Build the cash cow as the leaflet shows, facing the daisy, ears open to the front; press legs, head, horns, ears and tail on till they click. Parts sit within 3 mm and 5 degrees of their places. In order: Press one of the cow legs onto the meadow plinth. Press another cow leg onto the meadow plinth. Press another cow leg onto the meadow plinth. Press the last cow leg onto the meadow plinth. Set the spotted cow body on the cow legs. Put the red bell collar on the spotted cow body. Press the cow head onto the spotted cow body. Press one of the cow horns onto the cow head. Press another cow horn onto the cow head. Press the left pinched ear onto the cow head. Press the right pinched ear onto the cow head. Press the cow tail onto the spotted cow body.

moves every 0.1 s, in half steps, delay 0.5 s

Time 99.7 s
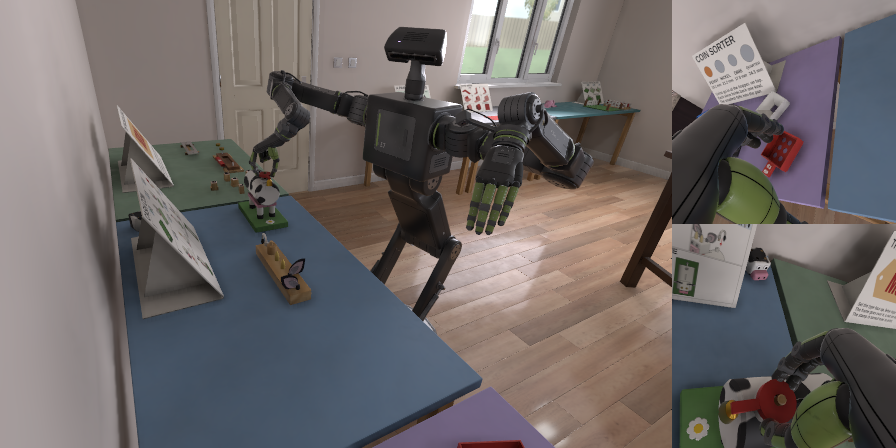C527 R444617562500600496401500513033t515522624i524570625m506570625r489542556l478541551e448556633 L574580421496600492547508588096t515512623i521394624m504394625r487393622l472396602e645571480

hold
hold
Rt502511498i499494499m500496499
R499500503t501504500i500498500m500499500
Rt500499500i500501500m500501500
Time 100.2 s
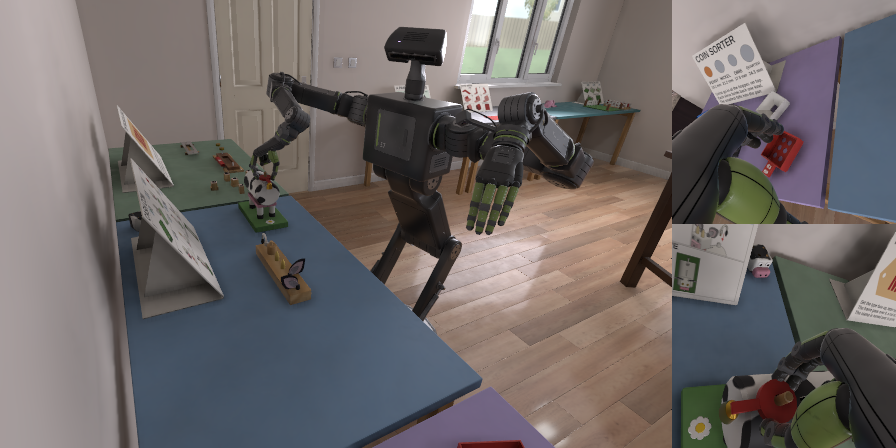C527 R444619562500600496401500513033t515522624i524570625m506570625r489542556l478541551e448557633 L574580421496600492547509588096t515512623i521394624m504394625r487393622l472396602e645571480

Rt500497500i500503500m500503500
Rt500495500i500505500m500505500
Rt500491500i500511500m500510500r500500503l500500503
Rt500493500i500508500r500499504l500499503
Rt500496500r500498507l501498506
Rr500499504l501499503
Rr500500504l500500503
Rr500500502l500500502
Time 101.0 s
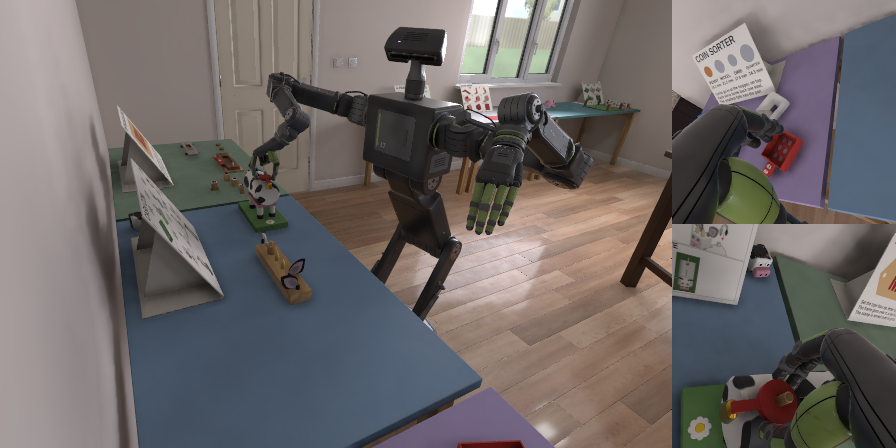C527 R444619562500600496401500513042t515517625i524575626m506574625r489542556l478541551e448557633 L573580421496600493547508588096t515512623i521394624m504394625r487393622l472396602e645571480

Rr500500502
Rr500500502
Rl501500501
Rr500499501
hold
hold
